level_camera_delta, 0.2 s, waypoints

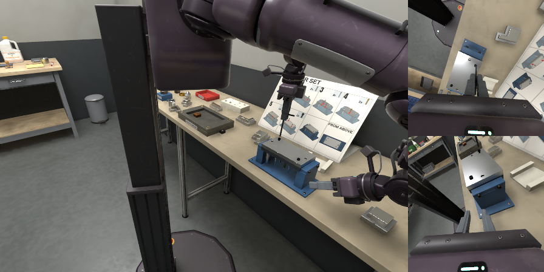R 345 443 484, -50 57 65, 86 28 42, 26. L 289 309 692, 0 100 0, 58 0 82, 5. Base. Camera 510, 0 49 87, 100 -1 0

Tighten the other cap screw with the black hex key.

R500500500 L500501501500449500499 B500500500
